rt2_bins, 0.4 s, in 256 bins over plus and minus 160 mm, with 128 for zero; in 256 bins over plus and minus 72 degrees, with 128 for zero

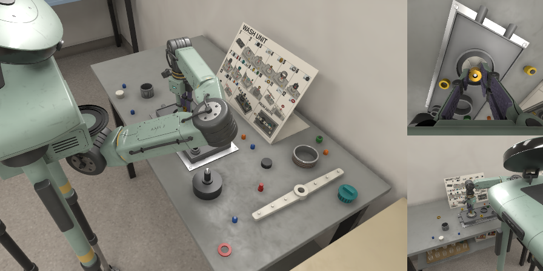R 587 157 72, 0 0 -100, 91 41 0, 23. Base. Camera 189 -690 824, 36 63 -69, 87 -50 0

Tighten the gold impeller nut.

0 128 128 128 129 128 48 221 128 128 128
